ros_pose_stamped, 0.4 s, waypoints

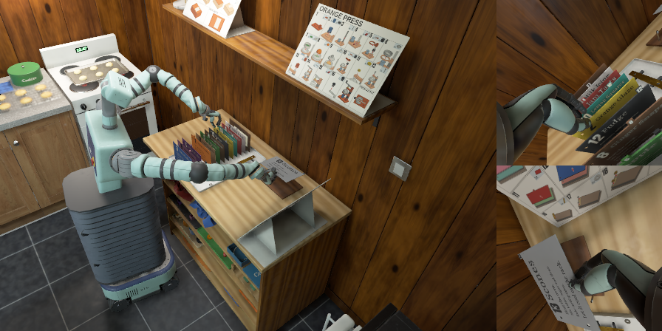R 748 -364 138, 87 47 -16, -6 -23 -97, 0, tips 14 36 104, 17 44 105, 5 43 105. L 617 86 190, 9 1 -100, -98 -18 -9, 9, tips 13 -28 104, 17 -50 105, 4 -50 105. Base. Camera -42 -1529 1391, 36 67 -65, 89 -45 3
right_pose: {position: {x: 0.7477, y: -0.3643, z: 0.1380}, orientation: {x: -0.686, y: 0.331, z: -0.379, w: 0.525}}
right_gripper: {position: 0.0000}
right_thumb: {thumb_x: 0.0144, thumb_y: 0.0355, thumb_z: 0.1041}
right_index: {index_x: 0.0170, index_y: 0.0444, index_z: 0.1052}
right_middle: {middle_x: 0.0052, middle_y: 0.0429, middle_z: 0.1048}
left_pose: {position: {x: 0.6169, y: 0.0857, z: 0.1900}, orientation: {x: -0.768, y: 0.639, z: -0.032, w: 0.031}}
left_gripper: {position: 0.0094}
left_thumb: {thumb_x: 0.0131, thumb_y: -0.0284, thumb_z: 0.1045}
left_index: {index_x: 0.0173, index_y: -0.0505, index_z: 0.1052}
left_middle: {middle_x: 0.0038, middle_y: -0.0503, middle_z: 0.1050}
base: {forward: 0.0000, left: 0.0000, turn_left: 0.000}

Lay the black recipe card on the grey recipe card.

right_pose: {position: {x: 0.7663, y: -0.3734, z: 0.1163}, orientation: {x: -0.692, y: 0.348, z: -0.378, w: 0.507}}
right_thumb: {thumb_x: 0.0168, thumb_y: 0.0619, thumb_z: 0.0905}
right_index: {index_x: 0.0158, index_y: 0.0258, index_z: 0.0953}
right_middle: {middle_x: 0.0043, middle_y: 0.0327, middle_z: 0.0990}
left_pose: {position: {x: 0.6156, y: 0.0853, z: 0.1615}, orientation: {x: -0.769, y: 0.638, z: -0.032, w: 0.032}}
left_thumb: {thumb_x: 0.0130, thumb_y: -0.0285, thumb_z: 0.1045}
left_middle: {middle_x: 0.0038, middle_y: -0.0508, middle_z: 0.1058}
